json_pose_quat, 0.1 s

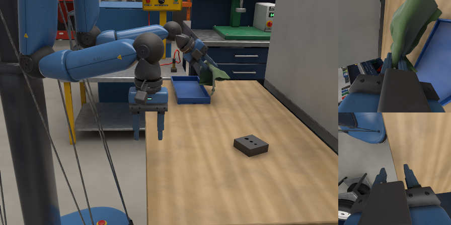R 315 -297 79, 0 0 -100, 100 3 0, 50. L 558 243 120, 76 5 -65, -65 -4 -76, 18. Base. Camera 341 -1064 460, 3 92 -38, 100 -2 2
{"right": {"position": [0.315, -0.297, 0.079], "rotation": [0.000, 0.696, 0.718, -0.001], "gripper": 0.050}, "left": {"position": [0.558, 0.243, 0.120], "rotation": [0.307, -0.661, 0.621, -0.287], "gripper": 0.018}, "base": [0.000, 0.000, 0.000]}

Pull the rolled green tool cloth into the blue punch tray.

{"right": {"position": [0.315, -0.297, 0.080]}, "left": {"position": [0.553, 0.272, 0.111], "rotation": [0.309, -0.661, 0.621, -0.288], "gripper": 0.010}}
